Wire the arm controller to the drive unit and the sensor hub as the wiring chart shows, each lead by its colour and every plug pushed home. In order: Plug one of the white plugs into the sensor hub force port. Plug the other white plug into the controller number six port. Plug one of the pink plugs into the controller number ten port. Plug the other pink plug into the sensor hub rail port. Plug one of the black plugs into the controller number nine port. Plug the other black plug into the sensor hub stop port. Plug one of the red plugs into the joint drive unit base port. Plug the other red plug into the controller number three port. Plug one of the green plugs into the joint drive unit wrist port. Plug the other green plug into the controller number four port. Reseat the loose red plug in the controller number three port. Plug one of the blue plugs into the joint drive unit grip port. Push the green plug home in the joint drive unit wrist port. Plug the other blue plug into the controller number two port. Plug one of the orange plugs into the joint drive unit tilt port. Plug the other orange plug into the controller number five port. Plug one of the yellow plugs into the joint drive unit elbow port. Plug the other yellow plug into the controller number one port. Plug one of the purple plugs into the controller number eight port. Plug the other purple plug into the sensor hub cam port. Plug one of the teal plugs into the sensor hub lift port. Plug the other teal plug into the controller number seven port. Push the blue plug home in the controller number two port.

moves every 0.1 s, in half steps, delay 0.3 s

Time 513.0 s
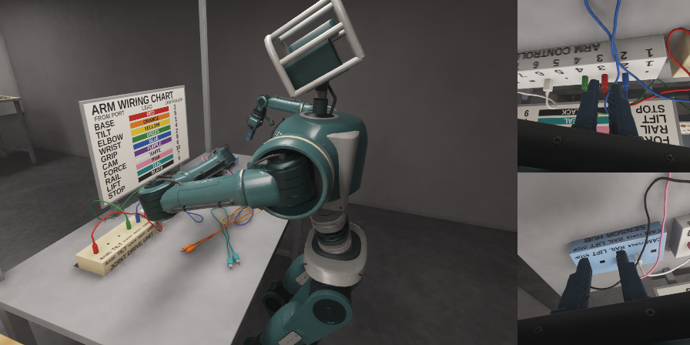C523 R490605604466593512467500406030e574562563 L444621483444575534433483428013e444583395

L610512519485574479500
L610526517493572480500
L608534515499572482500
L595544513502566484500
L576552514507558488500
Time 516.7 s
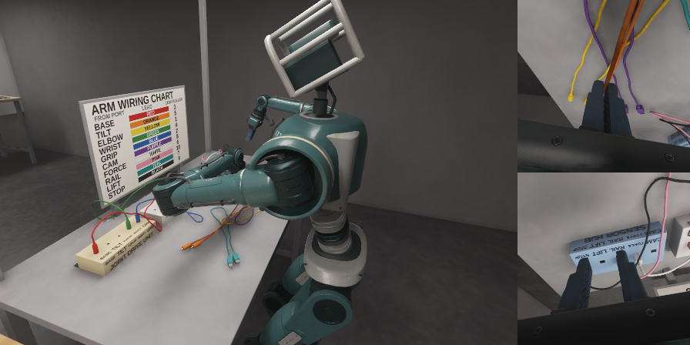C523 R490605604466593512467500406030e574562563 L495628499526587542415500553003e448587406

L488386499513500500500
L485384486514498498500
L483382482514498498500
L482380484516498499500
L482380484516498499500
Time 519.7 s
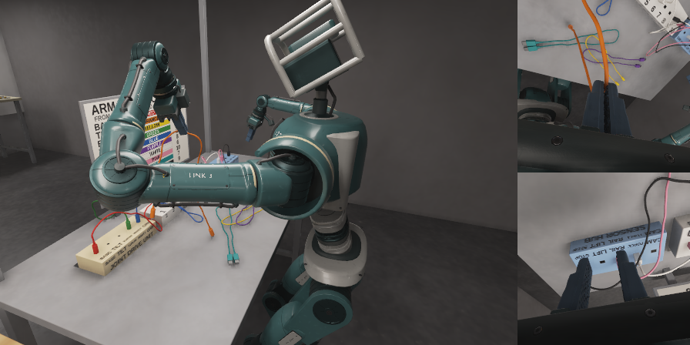C523 R490605604466593511467500406030e574562563 L449556436515588546494455589003e444552354

L484596434
L482596430
L481594429
L480594430
L482594430
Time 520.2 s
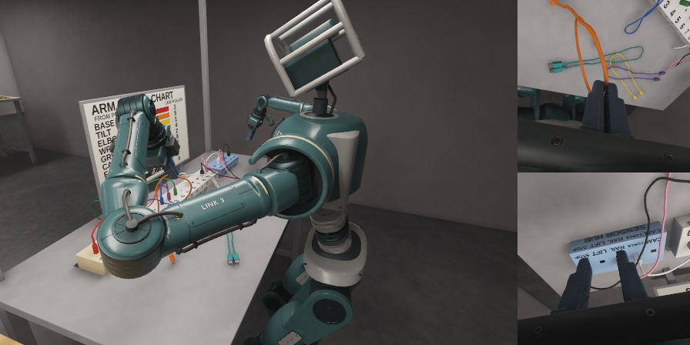C523 R490605604466593511467500406030e574562563 L445582419516588546494455589003e456566332

L485594426
L484592424
L482592424
L483590422
L484588424
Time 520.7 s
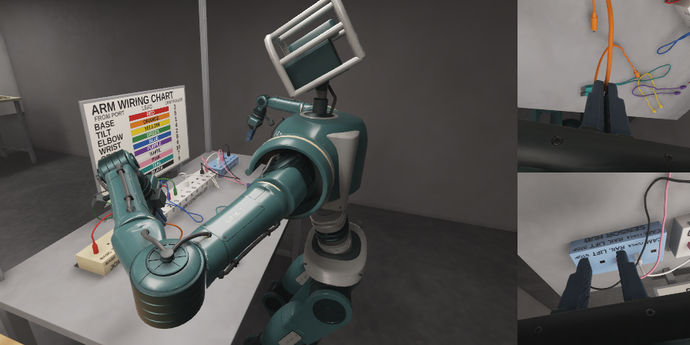C523 R490605604466593511467500406030e574562563 L440606400516587546494455589003e474569316

L483588425
L482588427
L482582430
L488572436
L491558451
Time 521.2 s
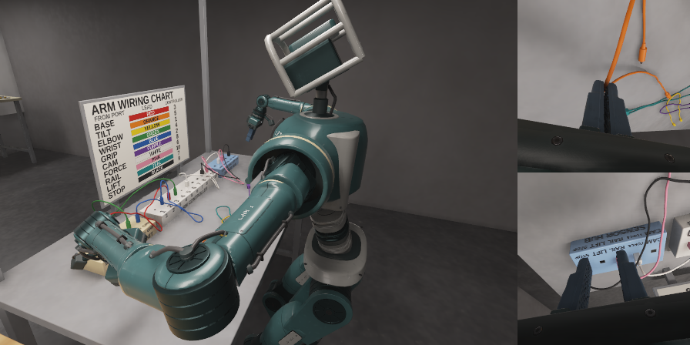C523 R490605604466593512467500406030e574562563 L436630380516587546494455589003e484565309

L493544465
L495524484
L498508493
hold
L500500500
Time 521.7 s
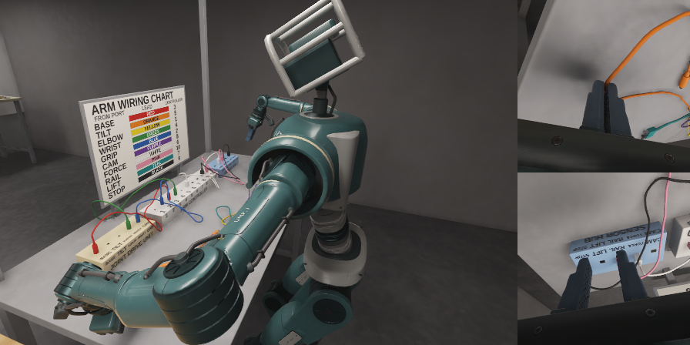C523 R490605604466593512467500406030e574562563 L433646367516588546494455589003e484567309

hold
hold
hold
L499500502
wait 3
L500498500500500500537
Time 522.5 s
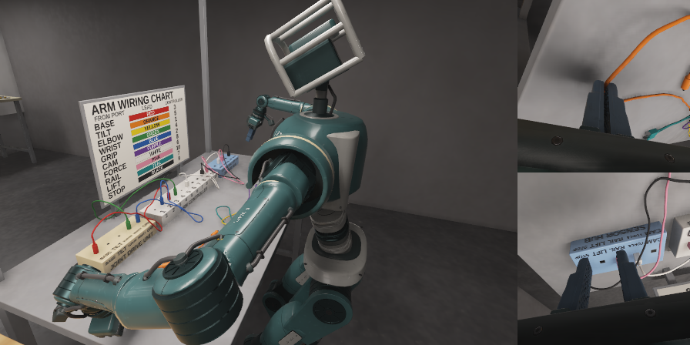C523 R490605604466593512467500406030e574562563 L432647367515588546494455589003e484567309

hold
hold
hold
hold
hold
hold
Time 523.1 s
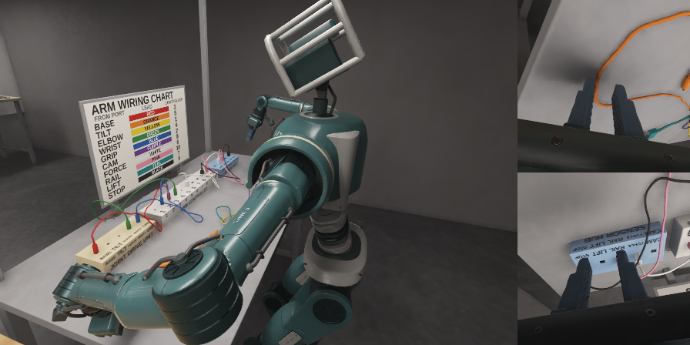C523 R490605604466593512467500406030e574562563 L432646367515588546494455589026e484567309

hold
L498494499
L498480493
L496462489498498499500
L494448485500496497500
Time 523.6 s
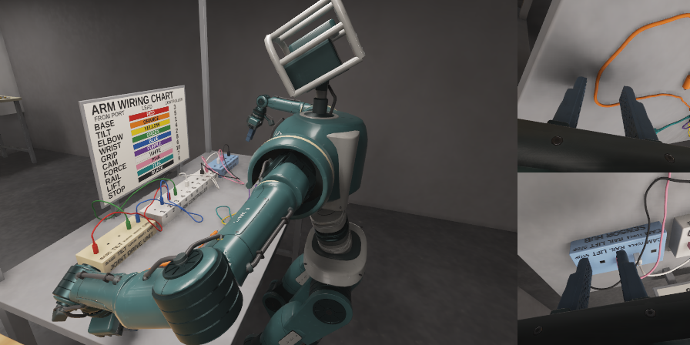C523 R490605604466593512467500406030e574562563 L432646367515588546494455589040e484567309

L495438486498488493500
L497436490494478485500
L499442502491466476500
L498454513488456469500
L499466524485448464488
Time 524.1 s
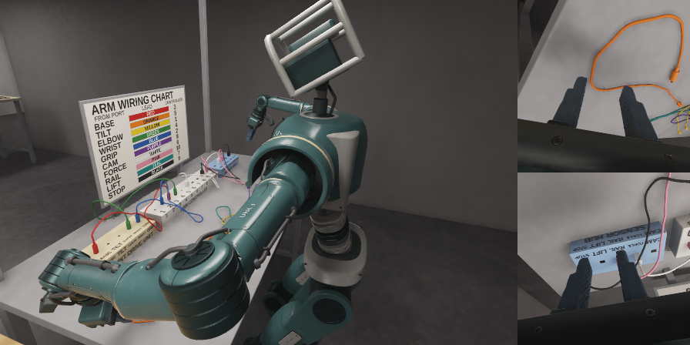C523 R490605604466593512467500406030e574562563 L431634364516588545487457589040e487563308

L498474533483442462500
L495478536481440461500
L495480536480440460500
L497482538480440460500
L497482538479440462500
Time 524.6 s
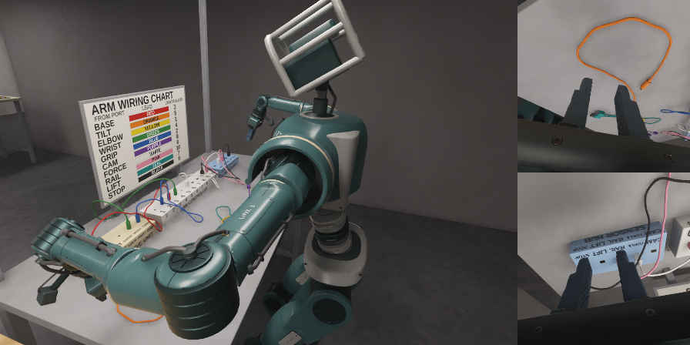C523 R490605604466593512467500406030e574562563 L431624369522588542439479576028e484565309

L499482539476440462500
L497482540476440462500e466512522
L497484540475440464500
L497488540473440463500
L499496539472440464500
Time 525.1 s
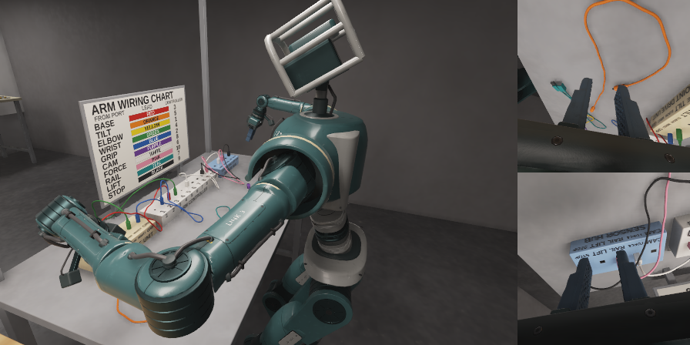C523 R490605604466593512467500406030e574562563 L430619378530587539409514538028e476571314

L497500538472440464500
L497506538469442465500
L497512540469442465500
L497516540468442466500
L497518538467442468500
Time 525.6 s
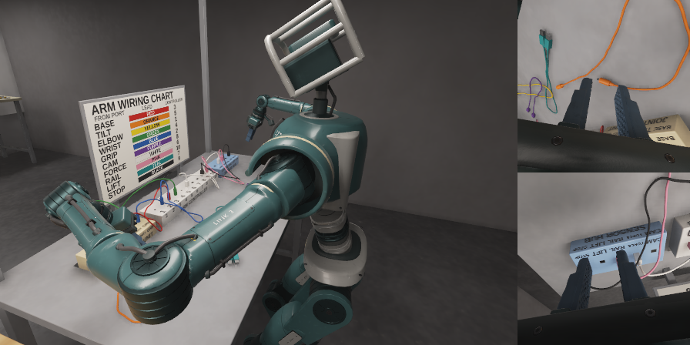C523 R490605604466593512467500406030e574562563 L430617388538585536414547480028e467574321

L497518538465442467500
L496516539465442467500
L496516539464444468500e471502536
L496518539463444470500
L494520538463444470500
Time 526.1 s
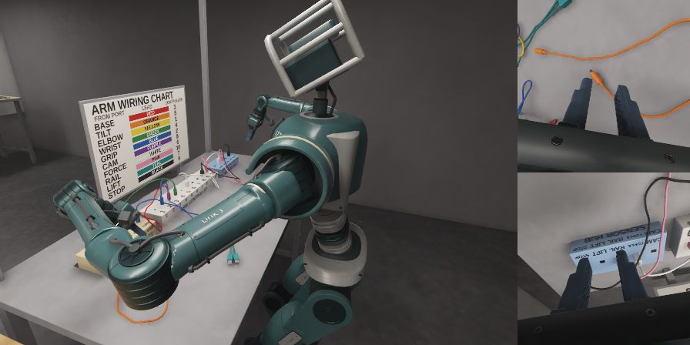C523 R490605604466593512467500406030e574562563 L429621399547582533460552425028e459578330

L498526536461444469500
L500532530461448471500
L505542524463452475500
L507544518470460480500
L506538512478470483500
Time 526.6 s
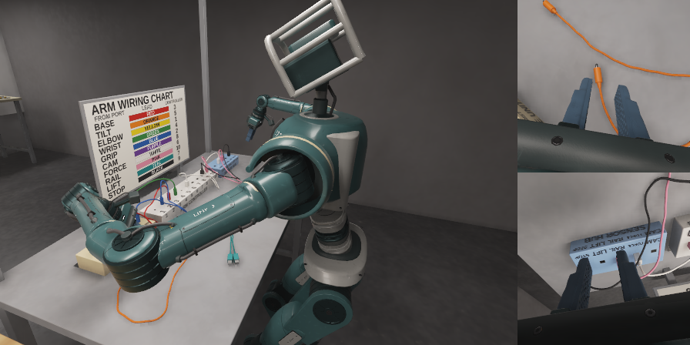C523 R490605604466593512467500406030e574562563 L428627409554579530517525405028e453580340

L502524507486482489500
L503512502494492495500
hold
hold
hold
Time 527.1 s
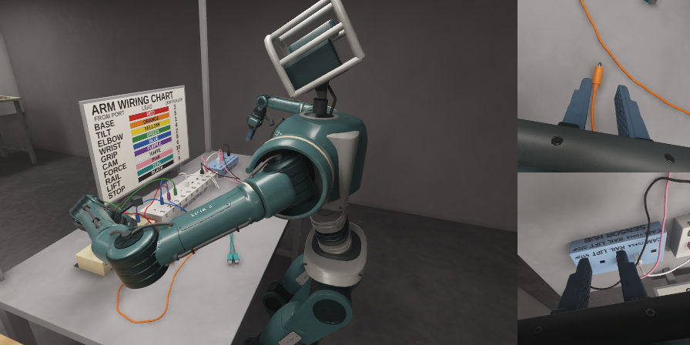C523 R490605604466593512467500406030e574562563 L429636413558577528544500410028e451584345

hold
L508518509
L520538517501502498500
L526552522502502497500
L525554521502500497500
L521544515
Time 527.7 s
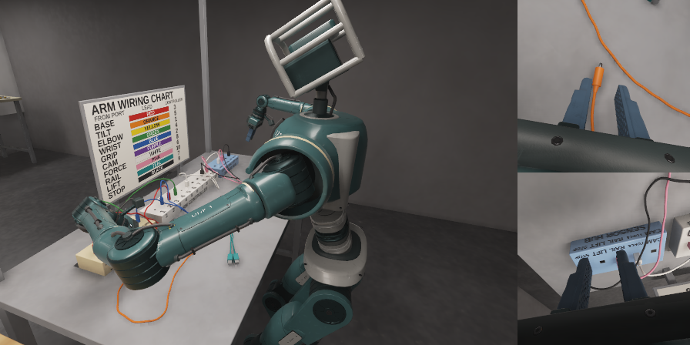C523 R490605604466593512467500406030e574562563 L431638414558577528544500410028e451584345

L514528508
L505512504
hold
hold
L500500500500500500472
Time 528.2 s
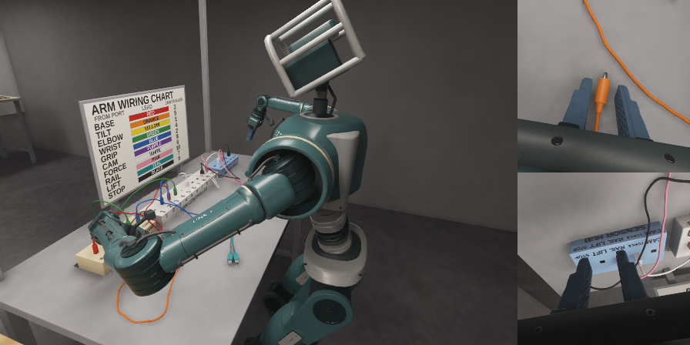C523 R490605604466593512467500406030e574562563 L436649418559575529544500410028e452590347

hold
hold
hold
hold
hold
L498486499500502503500
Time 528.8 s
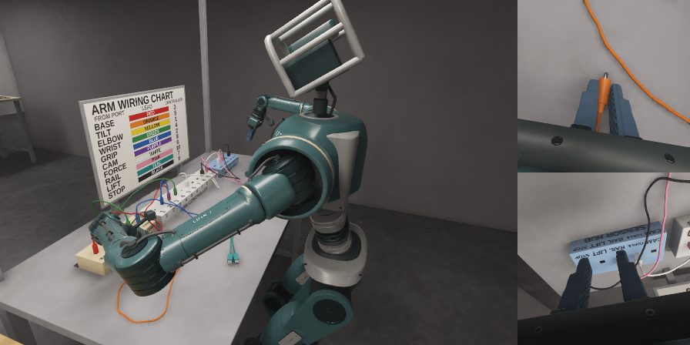C523 R490605604466593512467500406030e574562563 L436649418559575529544500410013e452590348

L495470496501502506500
L494456495502502511500e501472478
L495448494504504518500e501464471
L497440490506508532500
L501436488507512545500
L502438487508516556500
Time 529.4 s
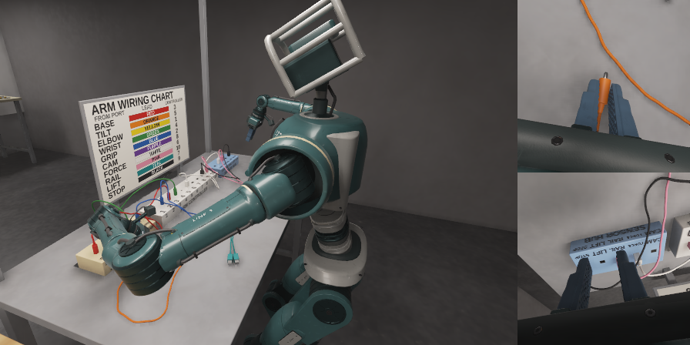C523 R490605604466593512467500406030e574562563 L435644417556578529543502410013e452588345

L501444486508520563500
L491452488504522568500
L479462495502522568500
L460478503499522569500
L442492507493522570500
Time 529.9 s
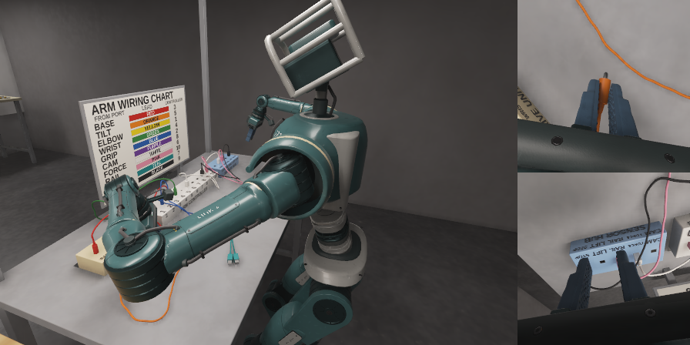C523 R490605604466593512467500406030e574562563 L435628414522593530526524406013e458577332

L429500512490522570500
L420502513490520567500
L416508515488518563500
L414512516486514559500e486520522
L417518521487512548500
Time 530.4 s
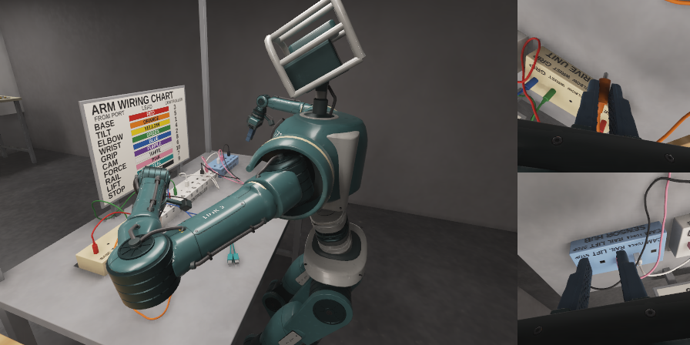C523 R490605604466593512467500406030e574562563 L425623415474592528493527404013e461575327

L425520521490508537500
L440520518493504527500
L456516512494502518500
L476510505
L492504501
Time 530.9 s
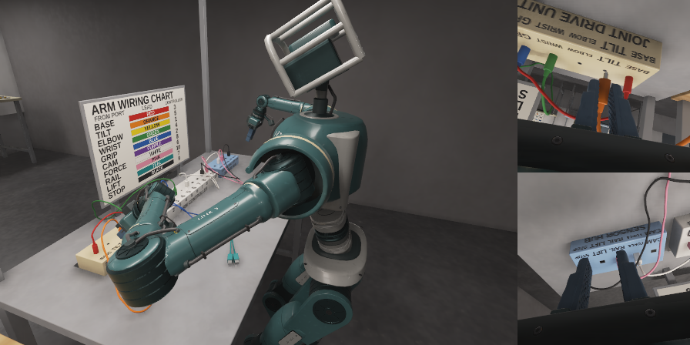C523 R490605604466593512467500406030e574562563 L402626420433570526469506405013e457580333

L498500499500500500500
L500500500
hold
hold
hold
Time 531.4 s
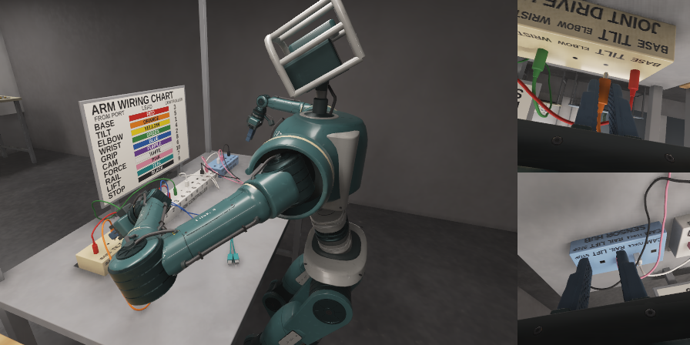C523 R490605604466593512467500406030e574562563 L396628422428565525467501406013e456583336

L501502498
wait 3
L490504503
L482510507
L477514508500500503500
L475514507
